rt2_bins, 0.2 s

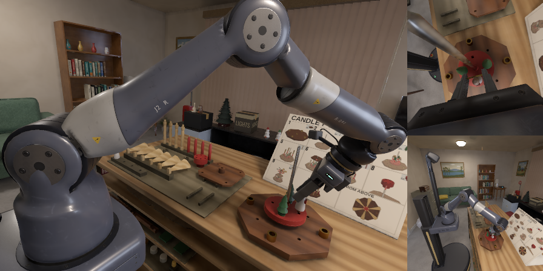R 490 -310 999, -1 50 -87, 100 2 0, 33. Base. Camera -52 -377 1287, 77 57 -30, 61 -79 7

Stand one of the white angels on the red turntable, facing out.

0 128 127 125 126 128 128 188 128 128 128
